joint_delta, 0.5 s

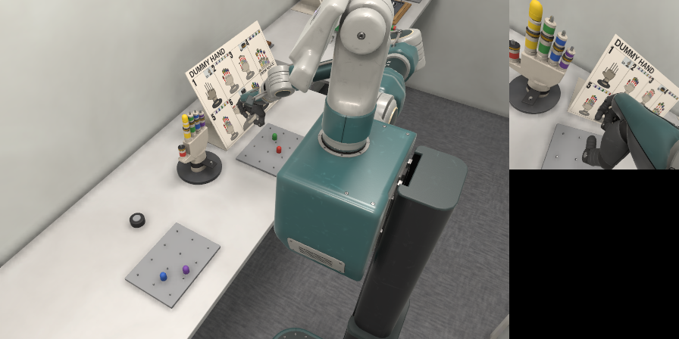R joints -3 85 -21 110 41 -44 61, 463 -420 920, 1 0 -100, 96 -29 1, 18, tips 17 24 107, 17 69 108, 6 44 74, -10 40 66, -21 39 60. Torso joints 775. Base. Camera -84 516 1809, 35 -61 -71, -87 -50 0

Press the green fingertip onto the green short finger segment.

R438505474387467621542501t500500500i500501500m500500500r500500500l500500500 B500500500
